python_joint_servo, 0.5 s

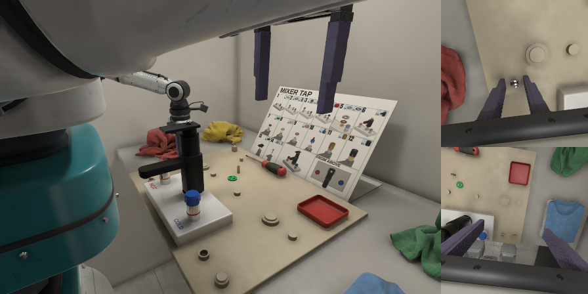R joints 100 30 -71 99 -77 112 -107, 423 -122 313, 0 0 -100, 0 -100 0, 128. L joints 76 66 -95 111 77 -75 47, 400 319 24, 0 0 -100, 0 -100 0, 38. Torso joints 358. Base. Camera 117 -397 382, 49 79 -36, 85 -53 -2
right.servo_j([1.739, 0.525, -1.237, 1.727, -1.347, 1.955, -1.871])
right.gripper.move(0.128)
left.servo_j([1.320, 1.150, -1.665, 1.939, 1.350, -1.313, 0.825])
left.gripper.move(0.038)
torso.move(0.358)
base.move(0.000, 0.000, 0.000)

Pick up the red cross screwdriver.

left.servo_j([1.335, 1.157, -1.653, 1.949, 1.365, -1.334, 0.823])
left.gripper.move(0.042)
